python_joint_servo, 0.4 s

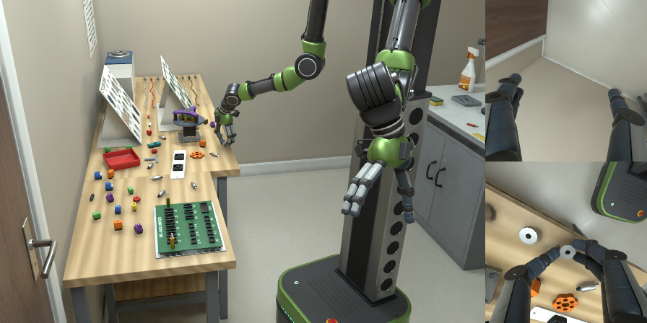R joints 45 -3 73 -23 -38 -141, 329 -502 824, -2 7 -100, -34 94 7, 17, tips 0 -17 145, 12 17 146, -12 17 146. L joints 41 37 76 -30 -114 -46, 532 686 1184, 33 34 -88, -94 6 -33, 126, tips 0 75 145, 12 -74 147, -12 -74 147. Torso joints 842. Base. Camera 1101 1258 1654, -40 -81 -43, -90 44 1
right.servo_j([0.793, -0.056, 1.269, -0.394, -0.665, -2.468])
right.gripper.move(0.017)
right.move_thumb(0.000, -0.017, 0.145)
right.move_index(0.012, 0.017, 0.146)
right.move_middle(-0.012, 0.017, 0.146)
left.servo_j([0.715, 0.639, 1.332, -0.524, -1.986, -0.803])
left.gripper.move(0.126)
left.move_thumb(0.000, 0.075, 0.145)
left.move_index(0.012, -0.074, 0.147)
left.move_middle(-0.012, -0.074, 0.147)
torso.move(0.842)
base.move(0.000, 0.000, 0.000)

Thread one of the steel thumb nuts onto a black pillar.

right.servo_j([0.794, -0.070, 1.320, -0.376, -0.699, -2.493])
right.gripper.move(0.003)
right.move_thumb(0.000, -0.010, 0.142)
right.move_index(0.012, 0.012, 0.145)
right.move_middle(-0.012, 0.010, 0.144)
